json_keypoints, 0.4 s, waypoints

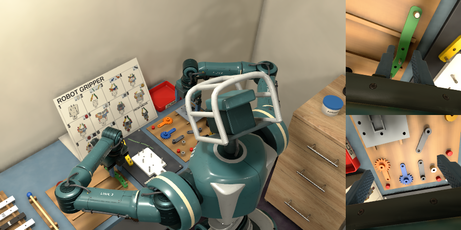R 466 -259 136, 0 0 -100, -100 -1 0, 110. L 441 153 46, 0 0 -100, 15 -99 0, 30. Base. Camera -429 694 1386, 51 -49 -71, -67 -74 3
{"right": {"points": [465.4, -259.2, 255.9, 530.5, -257.9, 136.0, 400.6, -259.4, 135.9]}, "left": {"points": [440.7, 153.0, 166.2, 444.8, 128.2, 46.2, 437.4, 177.9, 46.2]}, "base": [0.0, 0.0, 0.000]}

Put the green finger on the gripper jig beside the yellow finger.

{"right": {"points": [465.4, -259.1, 256.1, 530.5, -257.8, 136.2, 400.5, -259.4, 136.0]}, "left": {"points": [442.0, 154.4, 147.1, 446.1, 129.6, 27.1, 438.6, 179.3, 27.1]}, "base": [0.0, 0.2, 0.000]}
